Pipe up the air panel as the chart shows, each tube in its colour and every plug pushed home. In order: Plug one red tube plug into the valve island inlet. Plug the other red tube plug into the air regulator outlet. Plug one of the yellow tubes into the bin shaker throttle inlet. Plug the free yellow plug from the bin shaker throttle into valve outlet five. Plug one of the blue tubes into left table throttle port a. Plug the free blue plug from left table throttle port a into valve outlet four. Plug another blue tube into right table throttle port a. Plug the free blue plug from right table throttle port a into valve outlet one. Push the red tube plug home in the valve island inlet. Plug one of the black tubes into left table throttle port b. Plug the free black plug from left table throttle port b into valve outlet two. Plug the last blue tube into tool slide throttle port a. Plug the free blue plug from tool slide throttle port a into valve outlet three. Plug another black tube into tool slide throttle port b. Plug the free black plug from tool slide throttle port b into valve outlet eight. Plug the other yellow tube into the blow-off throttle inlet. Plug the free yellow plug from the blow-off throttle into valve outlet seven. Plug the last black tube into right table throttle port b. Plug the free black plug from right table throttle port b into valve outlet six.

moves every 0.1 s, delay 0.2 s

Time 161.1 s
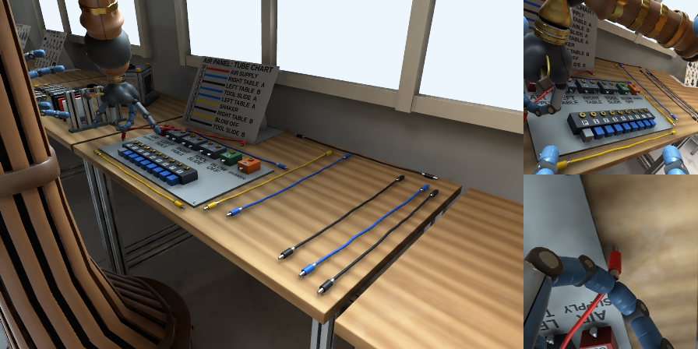C527 R375612580500600500523500597000t500491662i631500669m500509664r368500669e411527484 L337564544598498518504405468196t500610679i610500679m500391679r391500679e287495455

R501486497
R501487497
R501489497
R501492497
R501496498
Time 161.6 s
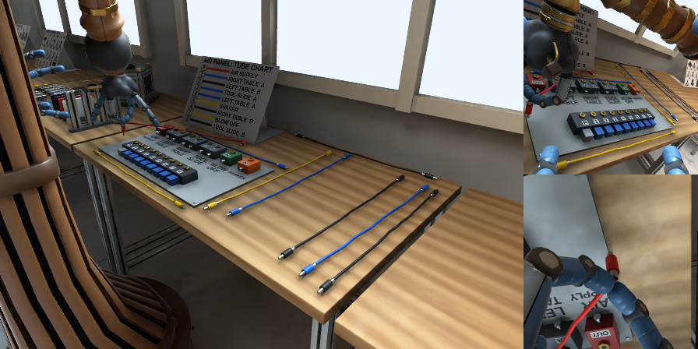C527 R375605579500600500523500597000t500491662i631500669m500509663r368500669e411528482 L337564543598498518504405468196t500610679i610500679m500391679r391500679e287495455

hold
hold
hold
R503496494500499500500
R506491488500497500500
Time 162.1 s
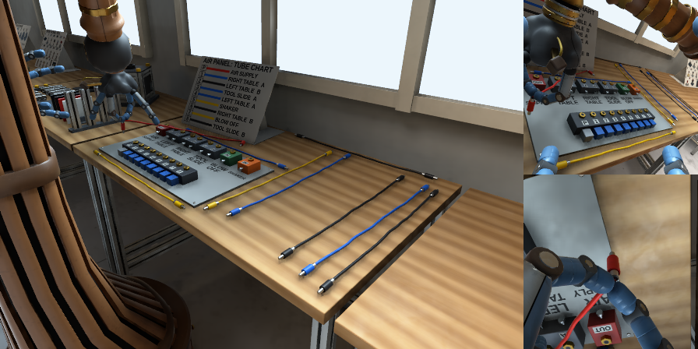C527 R375604579500600500523500597000t500491662i631500669m500509663r368500669e412528482 L337564544598498518504405468196t500610679i610500679m500391679r391500679e287495455

R510488482500495500500t500502499m500496497
R512488479500493500500i499500501r501500500
R513491478500493500500i497500502m500495497r502500501
R514494478499493500500t500503498i495500503m500494496r503500502
R515497477499493500500r506500503
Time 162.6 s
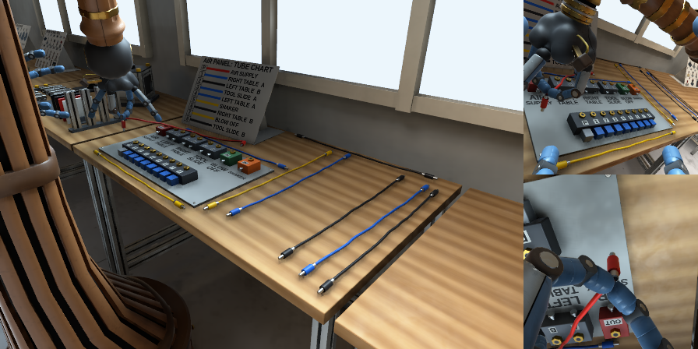C527 R379599572500600500516500599000t500491662i631500669m500509663r369500669e414532474 L337564543598498518504405468196t500610679i610500679m500391679r391500679e287495455

R516499476499493499500i495500503r506500504
R518500476500494499500i495500503r505500503
R520499477500494500500i495500502r504500502
R519500479499493500500
R516500482499493499500i498500501
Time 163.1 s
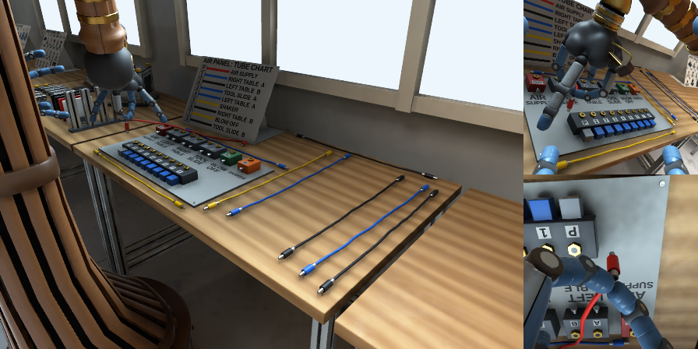C527 R387597559500600500503500600000t500491662i625500673m500509664r375500673e418535461 L337564544598498518504405468196t500610679i610500679m500391679r391500679e287495455

R511501488500494499500r501500500
R506501493500495500500
R503503497
R502504499
R501504500
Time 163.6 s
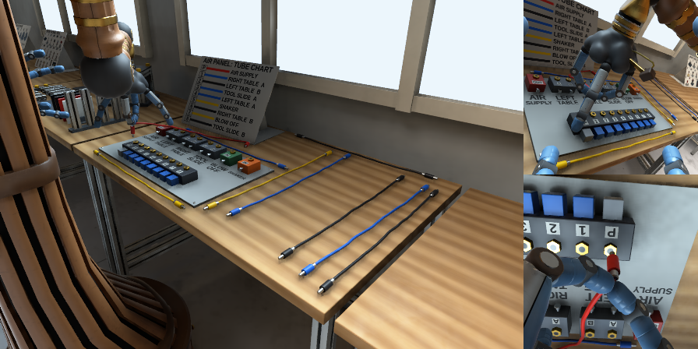C527 R394597551500600500491500600000t500491662i621500674m500509664r379500674e420537452 L337564543598498518504405468196t500610679i610500679m500391679r391500679e287495455

R501503500
R501502499
hold
hold
hold
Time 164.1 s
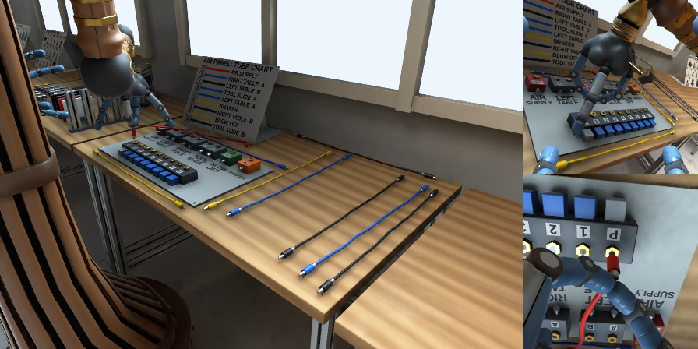C527 R394599551500600499491501600000t500491662i621500675m500509664r379500674e420537451 L337564543598498518504405468196t500610679i610500679m500391679r391500679e287495455

R501500499501500500500
R501500499503500499500
R501501498504500499500
R501501498505500499500
R501501498505500498500
R500501498505500498500
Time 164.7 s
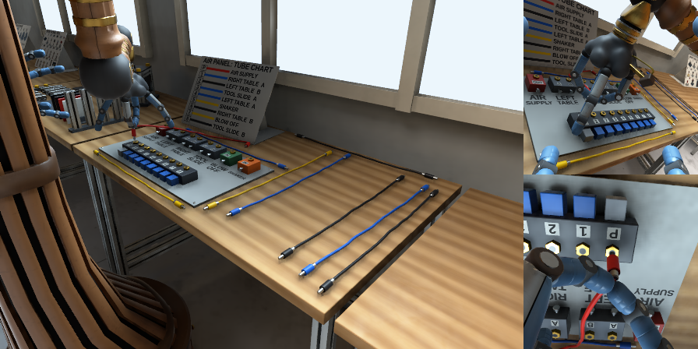C527 R395600551501600503491497600000t500491662i621500675m500509664r379500674e421537449 L337564544598498518504405468196t500610679i610500679m500391679r391500679e287495455

R500501499504500499500
R501501499503500500500
R502500499502500500500
R501500499
hold
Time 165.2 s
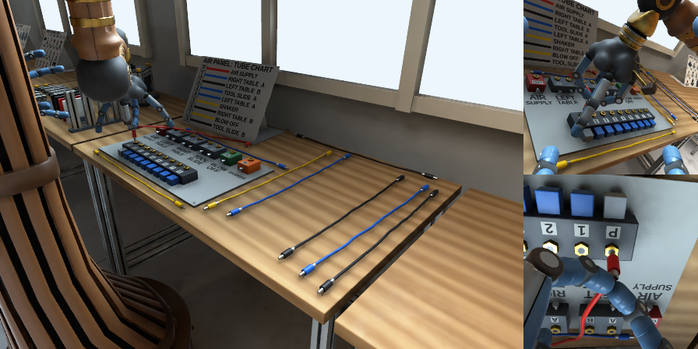C527 R395600551503599510491490599000t500491662i621500675m500509664r379500674e421537444 L336564543598498518504405468196t500610679i610500679m500391679r391500679e287495455

hold
hold
R502500499
R502501499
hold
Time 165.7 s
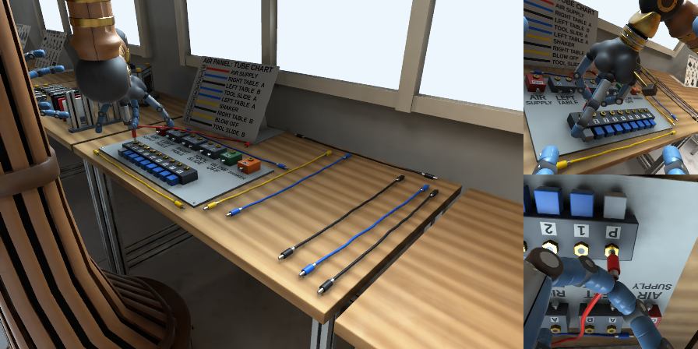C527 R395600551503599511491489599000t500491662i621500675m500509664r379500674e421537443 L337564543598498518504405468196t500610679i610500679m500391679r391500679e287495455

R501502499
hold
R501501499
R501501499
R501502499
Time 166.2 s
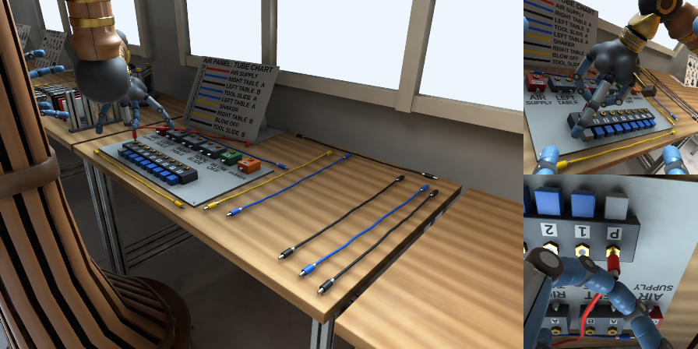C527 R395601550503599511491489599000t500491662i621500675m500509664r379500674e421537443 L337564543598498518504405468196t500610679i610500679m500391679r391500679e287495455

hold
hold
hold
R501501500
hold
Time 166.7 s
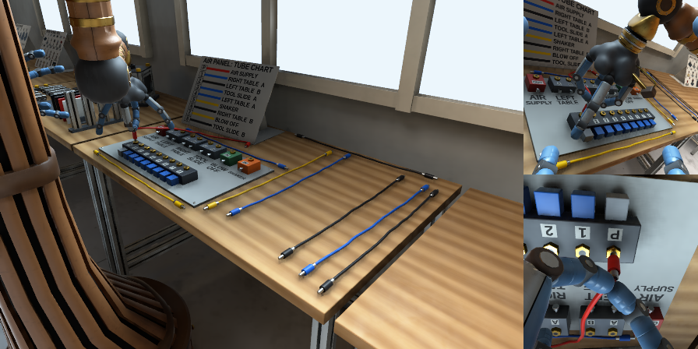C527 R395602550503599511491489599000t500491662i621500675m500509664r379500674e421537443 L337564543598498518504405468196t500610679i610500679m500391679r391500679e287495455

R501502500
R501503500
R500503500
R500503500
hold
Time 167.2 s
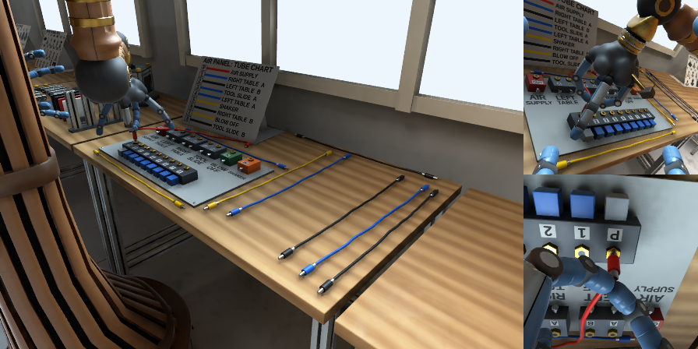C527 R395603551503599511491489599000t500491662i621500675m500509663r379500674e421537443 L337564543598498518504405468196t500610679i610500679m500391679r391500679e287495455

R501502499
hold
hold
R501502500
hold
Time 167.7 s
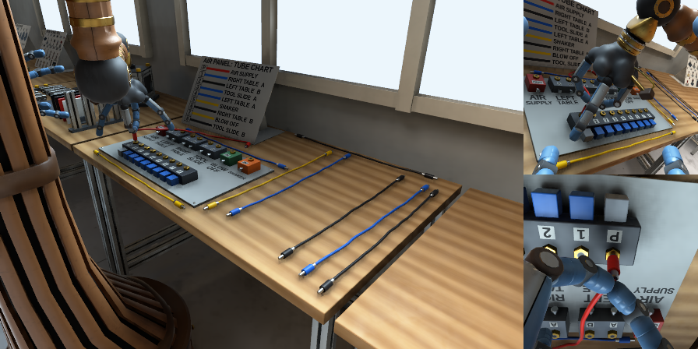C527 R395603551503599511491489599000t500491662i621500675m500509663r379500674e421537443 L337564543598498518504405468196t500610679i610500679m500391679r391500679e287495455

hold
hold
hold
R501503499
R501504499
R501504499
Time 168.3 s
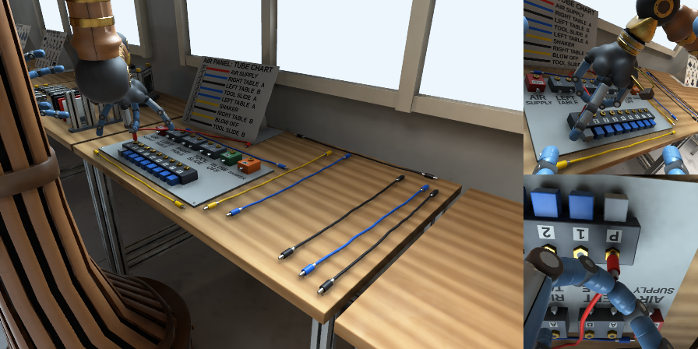C527 R395603551503599511491489599000t500491662i621500675m500509663r379500674e421537443 L337564543598498518504405468196t500610679i610500679m500391679r391500679e287495455

R501505499
R501506499
hold
R502506499
hold
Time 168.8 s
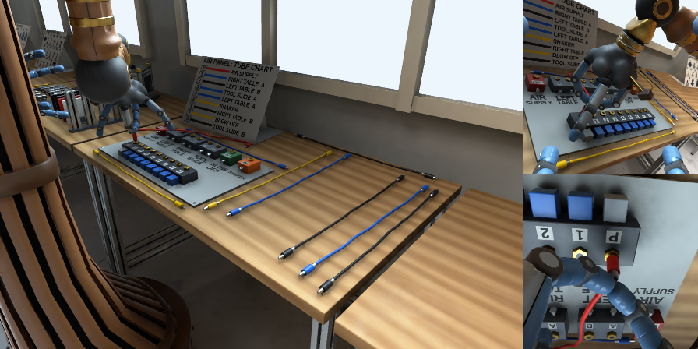C527 R395604551503599511491489599000t500491662i621500675m500509663r379500674e421537443 L336564543598498518504405468196t500610679i610500679m500391679r391500679e287495455

hold
hold
R501504499
R500505499
R500506499
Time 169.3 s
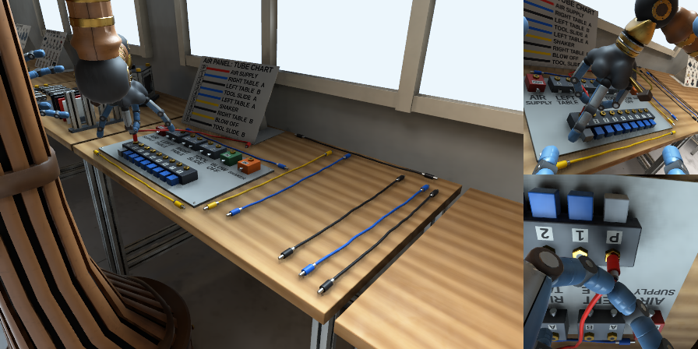C527 R395604551503599511491489599000t500491662i621500675m500509663r379500674e421537443 L337564543598498518504405468196t500610679i610500679m500391679r391500679e287495455

hold
hold
R501505499
R501506499
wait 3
R501507499
hold
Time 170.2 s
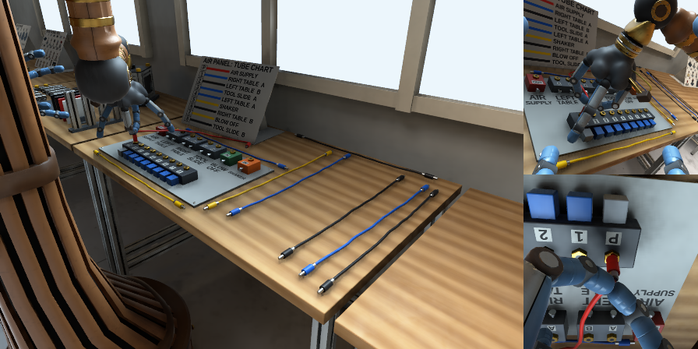C527 R395605551503599511491489599000t500491661i621500675m500509663r379500674e421537443 L337564543598498518504405468196t500610679i610500679m500391679r391500679e287495455

R502507499
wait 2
R501506499
R501505499
R502504499
R502503498
R501502499
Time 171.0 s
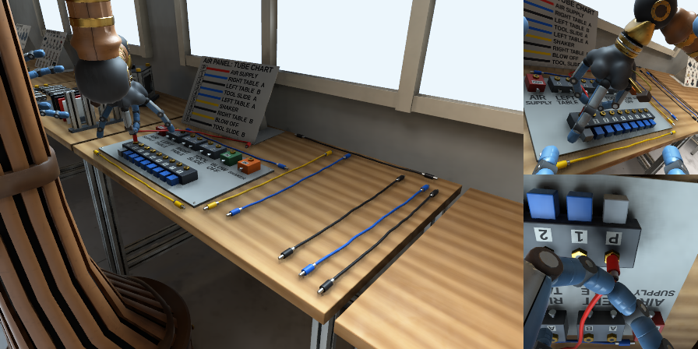C527 R395605551503599511491489599000t500491661i621500675m500509663r379500674e421537443 L337564543598498518504405468196t500610679i610500679m500391679r391500679e287495455

R501500499
R501499499
R502499499
R501498499
R501498499
hold
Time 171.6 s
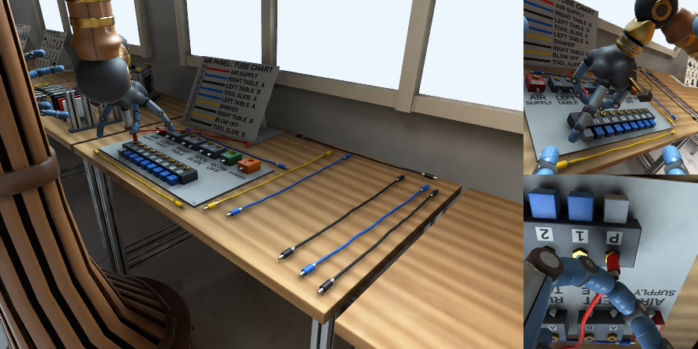C527 R395605551503599511491489599000t500491662i621500675m500509663r379500674e421537443 L337564544598498518504405468196t500610679i610500679m500391679r391500679e287495455

hold
hold
hold
R503499500499499499500
R506498501499499498500i501500499m500495496r498500500
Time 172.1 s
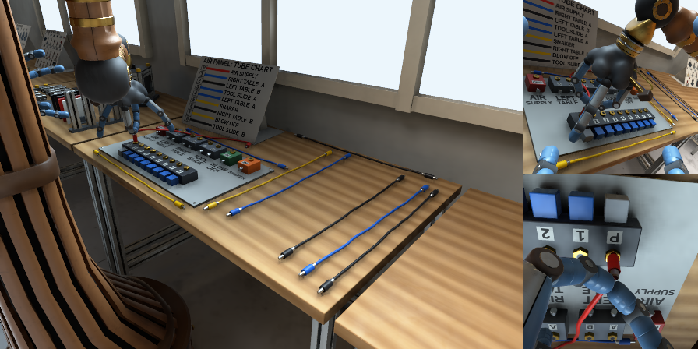C527 R395604551503599511491489599000t500491663i621500675m500508663r379500674e421537443 L337564543598498518504405468196t500610679i610500679m500391679r391500679e287495455

R509497501498499497500t500502498i503500498r497500499
R511496502498499497500i504500498m500496497r496500498
R512496502498499496500i505500497r496500498
R510497501497498496500t500501500i505500497r496500497
R509497501497498496500i504500498r496500498
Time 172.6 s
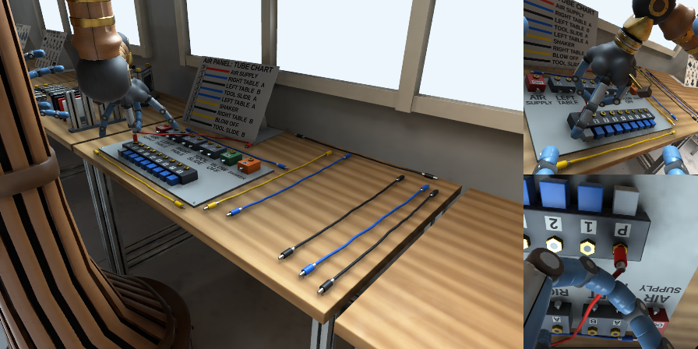C527 R398603551507599509488492599000t500492662i623500673m501507662r376500673e421537445 L336564543598498518504405468196t500610679i610500679m500391679r391500679e287495455

R509497502498499496500i503500498r497500498
R510497502498499496500i502500499r497500498
R511497502497498496500i502500499
R509497501
R506498500499500498500i501500499r499500499
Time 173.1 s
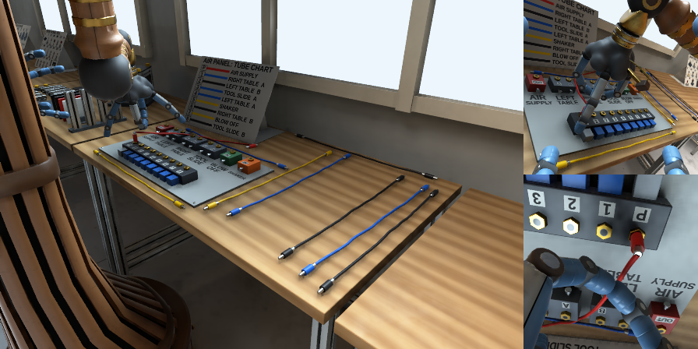C527 R403601552514599504485498599000t500492662i629500670m501507662r371500670e421537449 L337564543598498518504405468196t500610679i610500679m500391679r391500679e287495455

hold
hold
R501500500r499500500
Ri501500500r499500500
hold
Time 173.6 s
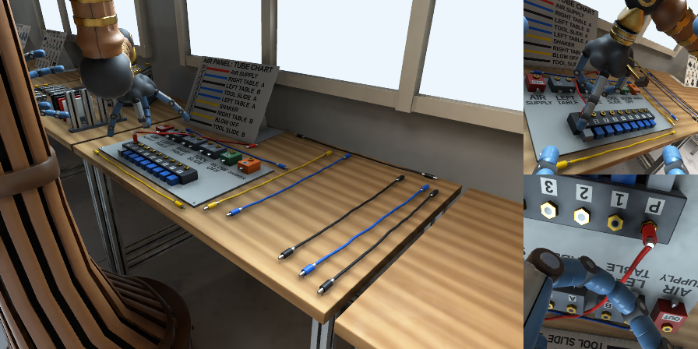C527 R406601553517598502484500599000t500492662i630500669m501507662r369500669e420537451 L337564543598498518504405468196t500610679i610500679m500391679r391500679e287495455

hold
R502500503500497501500t500499500i501500499m499499499r499500499
R503501508499493502500t500493501i507500495m499507500r493500495
R504503511499491503500t500488501i512500490m499515501r487500491
R504505512499489503500t500485501i513500490m500517501r487500490
R504507509499489503500
R503508507500490503500
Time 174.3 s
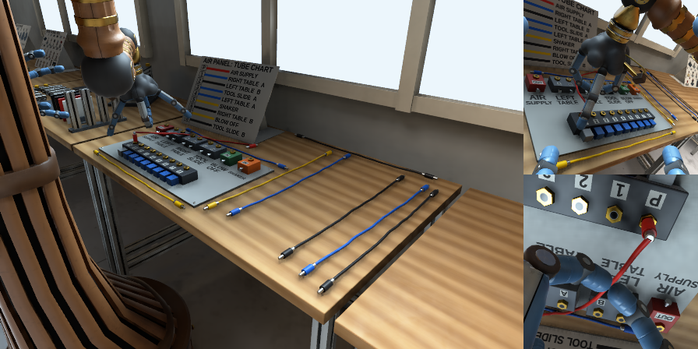C527 R407601556515599503476501597007t500486663i637500665m500512662r363500665e421537453 L337564543598498518504405468196t500610679i610500679m500391679r391500679e287495455

R503511504500491503500
R503514503500492502500
R502515501499493502500
R501514500500495501500
R501513500
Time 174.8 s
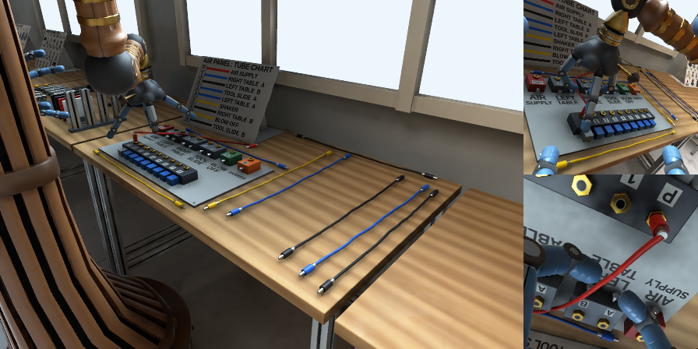C527 R408607560509600503458501591030t500475663i646500658m500525663r355500658e421536455 L337564543598498518504405468196t500610679i610500679m500391679r391500679e287495455

R501512500
R500509499
R500506499
R500503499
hold
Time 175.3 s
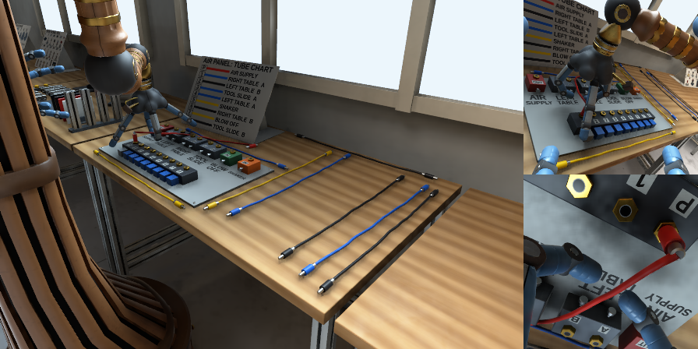C527 R408614560508600503454501589030t500475663i646500658m500525663r355500658e421536456 L337564544598498518504405468196t500610679i610500679m500391679r391500679e287495455

hold
Rt500506500m500495500
R501500499
Rm500494500
Rt500506499m500494499
Rt500505500m500494500
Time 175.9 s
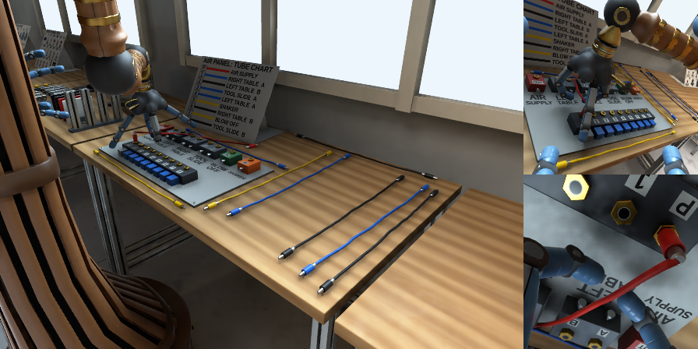C527 R408615560508600504454501589023t500479663i646500658m500522663r355500658e421536456 L337564544598498518504405468196t500610679i610500679m500391679r391500679e287495455

Rt500505500m500495500
Rt500505500m500495500
Rt500505500m500494500
Rt500505500m500494500
Rt500505500m500494500
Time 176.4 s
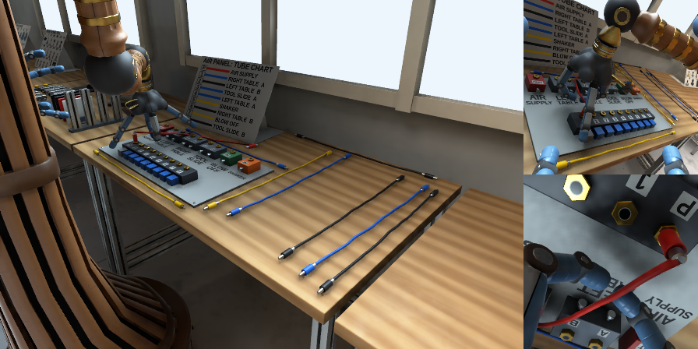C527 R408615560508600504454501589008t500486663i646500658m500514663r355500658e421536456 L337564543598498518504405468196t500610679i610500679m500391679r391500679e287495455

Rt500501499m500498498
Rt500503498i497500503m500495496r503500503
Rt500504497i493500506m500494495r508500506
Ri493500506
Ri492500506r508500506
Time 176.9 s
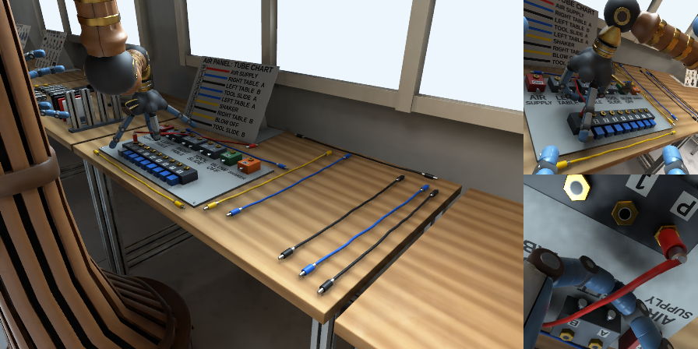C527 R408615560508600504454501589000t500491663i646500658m500509663r355500658e421536456 L337564543598498518504405468196t500610679i610500679m500391679r391500679e287495455

R501498500i492500506r508500506
R503496501500500499500i492500506r508500505
R505493502501500498500i492500505r508500505
R507491503502500497500i493500504r508500505
R509490504502500497500r507500504
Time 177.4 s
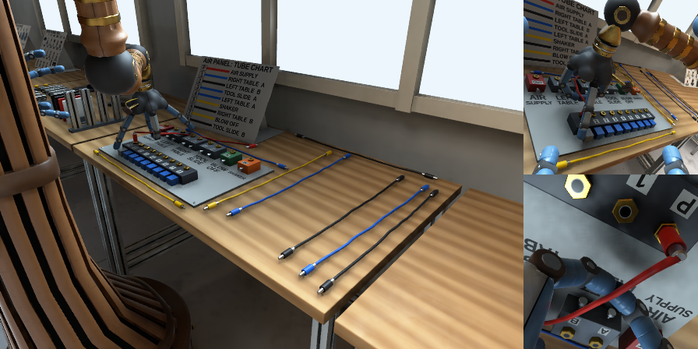C527 R409614561509600504454501589000t500493662i634500667m500508662r367500668e421536456 L337564543598498518504405468196t500610679i610500679m500391679r391500679e287495455

R511489506502500496500i493500504r507500504
R512489508502501496500
R514489509502502497500i492501505
R515490509501502497500i492501505
R516489508501502497500t500502499i494501503m499496498
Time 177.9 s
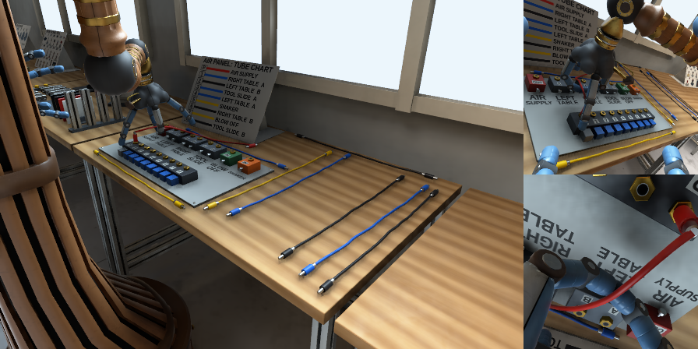C527 R413609563515599507454501589000t500493662i632499668m501507662r378500674e421536456 L336564543598498518504405468196t500610679i610500679m500391679r391500679e287495455

R517488509501502498500t500501499i499500501m499498499r497500498
R518488510502502498500i502499499r494500497
R518488509501502498500i505499497r493500496
R519488508501502498500i505500497r494500497
R519488508501502498500r496500497
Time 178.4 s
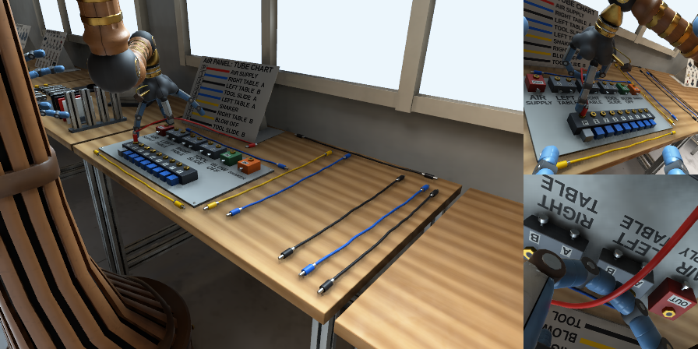C527 R422603568519598508458501591000t500493662i625500672m500507662r376500673e422536459 L337564544598498518504405468196t500610679i610500679m500391679r391500679e287495455

R518488508501502498500r497500498
R517488508500503499500i501500499
R518488508500503500500i501500499
R519488507500503501500
R519487506500503501500
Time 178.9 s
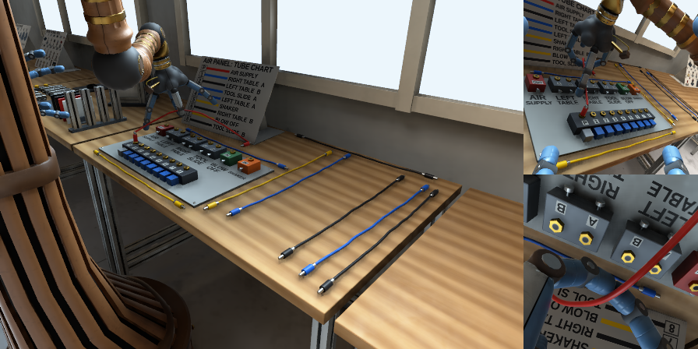C527 R431596573522597508461501592000t500493662i630500669m500507662r370500669e423535463 L337564543598498518504405468196t500610679i610500679m500391679r391500679e287495455

R518486506499503501500r499500500
R517487506499504501500e499497512
R515487506500504501500
R512486505500503501500
R510485503500503501500
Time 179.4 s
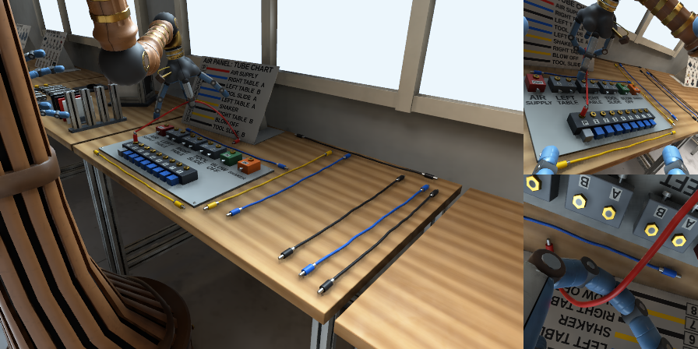C527 R441590577521598506467501594000t500493662i631500669m500507662r368500668e424533469 L337564543598498518504405468196t500610679i610500679m500391679r391500679e287495455

R507484502500503502500
R506482502501502503500r500500499
R505481503501502503500
R504481503501502503500
R504481502501503503500m500497498r500500501
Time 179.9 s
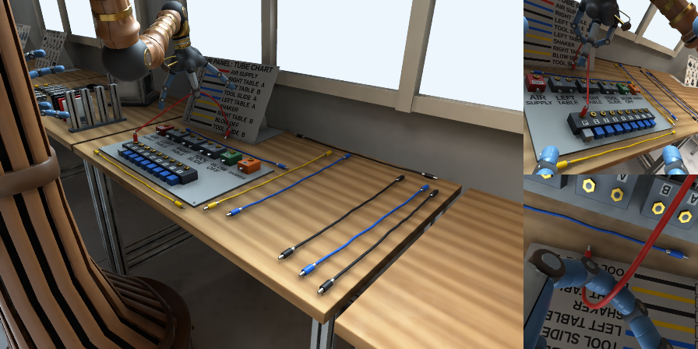C527 R446581579517598506472499596000t500493662i631500669m500507662r369500669e425532473 L337564544598498518504405468196t500610679i610500679m500391679r391500679e287495455

R503482501501503503500i498500501r502500502
R502483500502502503500t500503498i496500502m499496497r505500503
R500484500503502503500i494500503r503500502
R497486498504502503500i494500504r504500502
R493486497505502503500r505500503
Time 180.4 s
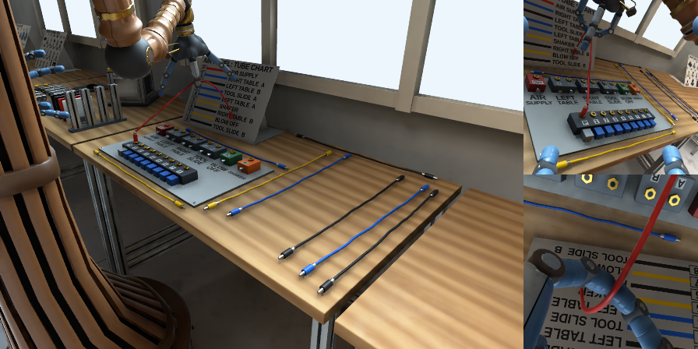C527 R447572580513599508477495597000t500492662i629500670m501507662r370500670e426532475 L337564544598498518504405468196t500610679i610500679m500391679r391500679e287495455

R489487497505501503500i496500503r505500503
R486487496505501503500r505500502
R484488495505501503500
R486490495504501503500t500502499i501500499m500497498r500500499
R489494496503501502500t500501499i504500498m500498498r496500498
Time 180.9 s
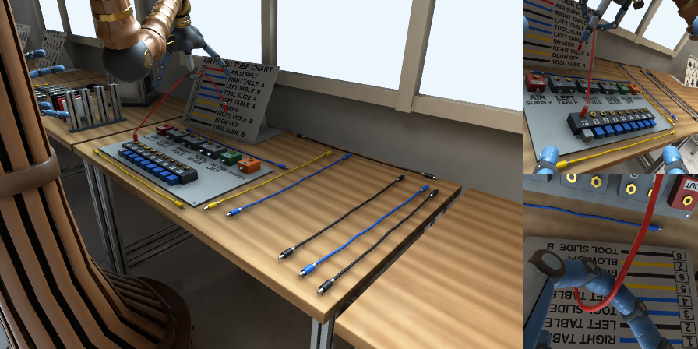C527 R442565579508598517480485597000t500493662i623500674m500507662r377500674e425533471 L337564544598498518504405468196t500610679i610500679m500391679r391500679e287495455

R493497497i506500496r493500497
R498498498501500501500i506500496r493500497
R501499499500500501500i505500497r495500497
R501500499t500502499m500497498
hold
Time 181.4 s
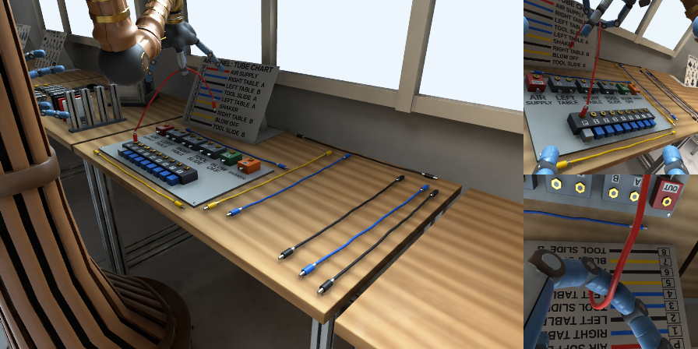C527 R436562578505598522482480596000t500493662i627500671m500507662r372500671e424534468 L337564544598498518504405468196t500610679i610500679m500391679r391500679e287495455

Ri501500499r499500499
hold
hold
hold
Ri499500501m500496498r501500501
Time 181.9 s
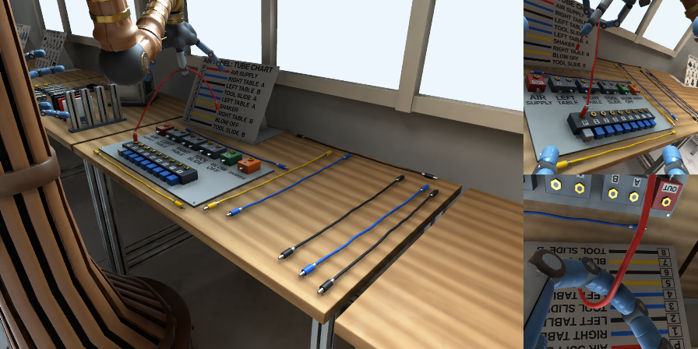C527 R436562578505598521482480596000t500493662i630500669m500507662r370500669e424534468 L337564544598498518504405468196t500610679i610500679m500391679r391500679e287495455

Rt500502498i497500502m500496497r503500502
Ri495500503r505500503
Rt500501499i497500502m500497498r503500502
Ri501500500r499500500
Ri503500498r497500498
